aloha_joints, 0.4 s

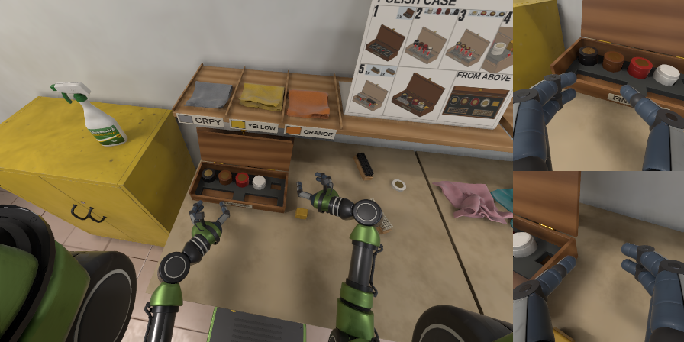R joints 8 -8 121 62 -86 35, 549 -124 899, 85 35 -39, 44 -89 15, 58, tips 0 -38 146, 12 37 146, -12 37 147. L joints 9 -46 138 65 -41 33, 402 214 890, 92 21 -33, 22 -98 1, 56, tips 0 37 145, 12 -36 147, -12 -36 147. Torso joints 534. Base. Camera 104 11 1531, 59 9 -80, 14 -99 0
[0.156, -0.797, 2.407, 1.138, -0.715, 0.583, 0.44, 0.000, 0.037, 0.145, 0.012, -0.036, 0.147, -0.012, -0.036, 0.147, 0.142, -0.146, 2.116, 1.089, -1.499, 0.619, 0.46, 0.000, -0.038, 0.146, 0.012, 0.037, 0.146, -0.012, 0.037, 0.147, 0.534, 0.000, 0.000, 0.000]

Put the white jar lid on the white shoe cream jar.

[0.155, -0.797, 2.407, 1.137, -0.714, 0.584, 0.44, 0.000, 0.037, 0.145, 0.012, -0.035, 0.146, -0.012, -0.037, 0.146, 0.347, -0.110, 2.072, 1.113, -1.549, 0.585, 0.46, 0.000, -0.038, 0.146, 0.012, 0.037, 0.147, -0.012, 0.038, 0.147, 0.534, 0.000, 0.000, 0.000]
